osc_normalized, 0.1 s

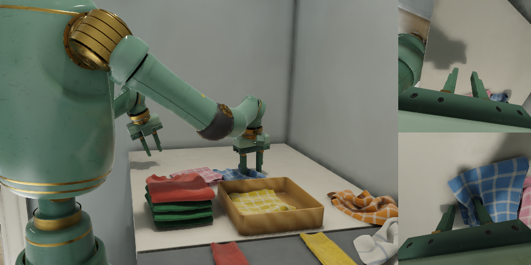R 575 -174 820, 7 2 -100, -97 23 -7, 45. L 360 93 862, 35 -2 -94, 89 -30 34, 30. Base. Camera -233 -977 1222, 58 78 -24, 81 -59 1

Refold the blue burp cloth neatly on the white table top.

[0.000, 0.000, 0.000, 0.000, 0.000, 0.000, 0.17, 0.000, 0.000, 0.000, 0.000, 0.000, 0.000, 0.45, 0.000, 0.000, 0.000]
